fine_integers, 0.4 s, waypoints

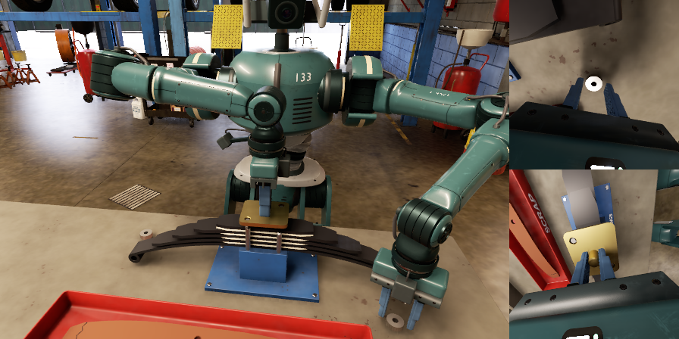R 381 3 177, 0 0 -100, -100 -2 0, 18. L 484 262 32, 0 0 -100, 42 91 0, 39. Base. Camera 934 64 540, -88 -13 -45, -15 99 0
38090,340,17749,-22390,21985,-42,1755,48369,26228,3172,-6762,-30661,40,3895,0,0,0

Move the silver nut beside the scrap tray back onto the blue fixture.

38104,344,15929,-22378,21997,-28,790,48311,26165,1499,-6772,-30685,46,3895,-14,-17,0
